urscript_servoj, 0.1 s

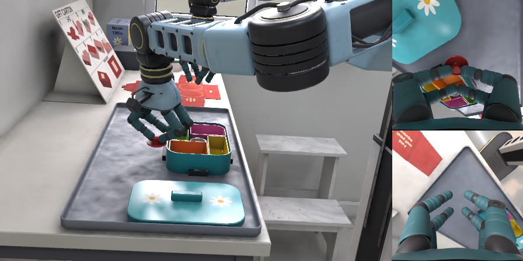R joints 62 74 -72 126 78 -87 -84, 379 -273 125, 0 0 -100, -70 71 0, 19, tips 18 -16 130, 19 19 131, -19 15 131, -19 -16 131. L joints 70 33 -84 92 -98 82 27, 465 82 81, -9 -14 -99, 86 -52 0, 10, tips 19 12 109, 19 -15 108, -19 -7 108, -19 6 108. Torso joints 780. Base. Camera 447 908 422, -6 -93 -36, -100 4 6
servoj([1.0833, 1.2909, -1.2613, 2.2001, 1.3682, -1.5142, -1.4591]) # right
rq_move(211) # right
set_thumb([0.018, -0.016, 0.130]) # right
set_index([0.019, 0.019, 0.131]) # right
set_middle([-0.019, 0.015, 0.131]) # right
set_ring([-0.019, -0.016, 0.131]) # right
servoj([1.2278, 0.5682, -1.4628, 1.6027, -1.7088, 1.4249, 0.4703]) # left
rq_move(232) # left
set_thumb([0.019, 0.012, 0.109]) # left
set_index([0.019, -0.015, 0.108]) # left
set_middle([-0.019, -0.007, 0.108]) # left
set_ring([-0.019, 0.006, 0.108]) # left
set_torso([0.780])
set_base([0.000, 0.000, 0.0000])

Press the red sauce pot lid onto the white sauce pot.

rq_move(212) # right
servoj([1.2201, 0.5189, -1.4692, 1.6598, -1.7366, 1.4183, 0.6185]) # left
rq_move(239) # left
set_thumb([0.019, 0.010, 0.108]) # left
set_index([0.019, -0.013, 0.107]) # left
set_middle([-0.019, -0.005, 0.107]) # left
set_ring([-0.019, 0.005, 0.107]) # left
set_base([0.000, 0.000, 0.0001])
